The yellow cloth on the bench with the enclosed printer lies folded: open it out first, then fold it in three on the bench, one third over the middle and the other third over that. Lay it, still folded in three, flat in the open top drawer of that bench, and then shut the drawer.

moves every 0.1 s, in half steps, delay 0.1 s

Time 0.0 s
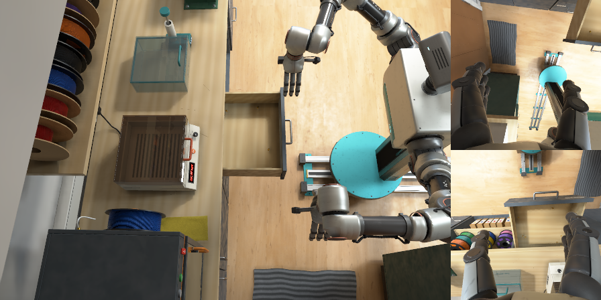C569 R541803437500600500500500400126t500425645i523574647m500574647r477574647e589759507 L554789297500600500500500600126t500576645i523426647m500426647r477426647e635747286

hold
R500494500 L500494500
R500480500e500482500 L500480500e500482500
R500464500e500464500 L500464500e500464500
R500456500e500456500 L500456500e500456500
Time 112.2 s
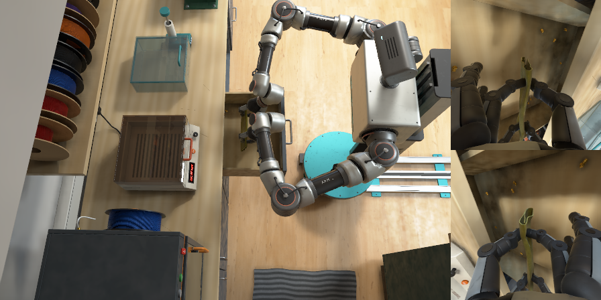C569 R496869428449586501586551498000t500488643i523577645m500505643r477578645e536794506 L496869394450587500413450501000t500511643i523422645m500495643r477422645e530804313

L499500498
hold
hold
hold
hold
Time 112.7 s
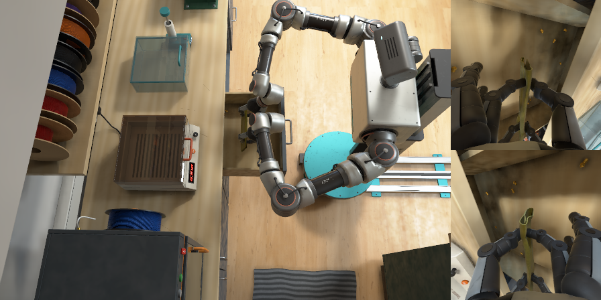C569 R496869428449586501586551498000t500488643i523577645m500505643r477578645e536794506 L496869394450587500413450501000t500511643i523422645m500495643r477422645e530804312

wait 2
R483528499500500486500 L484528501501500487500
R468554499500500474500 L468556502500500474500e494520513
R464562500499500472500 L462562501499500472500e493524519
R467556500498500475500 L468554502501500476500
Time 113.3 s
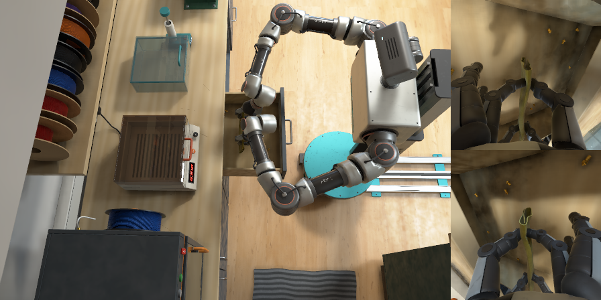C569 R491878428463593501593537498000t500488643i523577645m500505643r477578645e536801504 L490878394463593500407463501000t500511643i523422645m500495644r477422645e529808315

R474546500500500481500 L477546501502500482500
R483540499500498486500 L483540499500502486500
R493534500498498487500 L491532501500502486500
R503528501498500487500 L503526501500500486500
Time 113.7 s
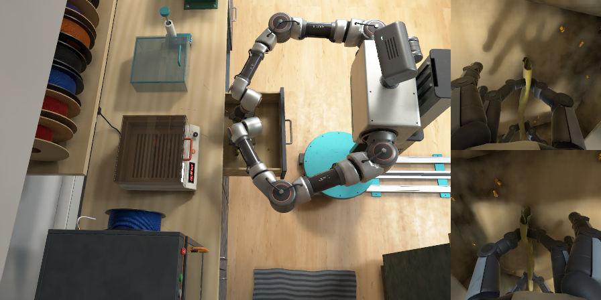C569 R487887428475597500597525499000t500489643i523577645m500505643r477578645e535809500 L487887395476597500403476502000t500511643i523422645m500494644r477422645e529813318

R514520500498500487500 L513520498500500488500
R522514500500500488500 L521516499500500488500
R520512501501500490500 L522512500501500490500
R514510500500500493500t500525485m500466476 L514508500500500493500t500475486i500501500m500535475
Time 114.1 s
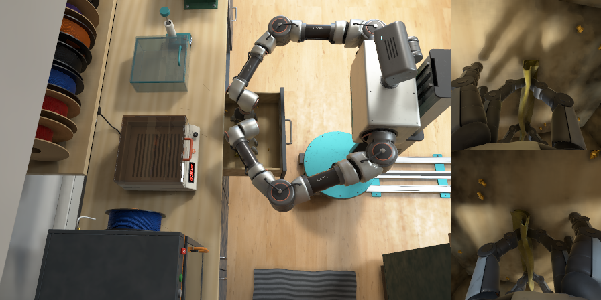C569 R491891428484599500599516498000t500489643i523577645m500505643r477578645e535812500 L491891394485599500401485502000t500511643i523422645m500494644r477422645e529816319

R509504499t500523487m500469479 L509504499t500480490m500529482
R504502499t500522488m500471481 L506502501t500482491m500527484
R503500501t500516493i500507497m500478488r500507497 Lt500487494i500493497m500520489r500494497
R503500501t500504499i500514493m500496499r500517490 L503500501t500497499i500486493m500504498r500483490
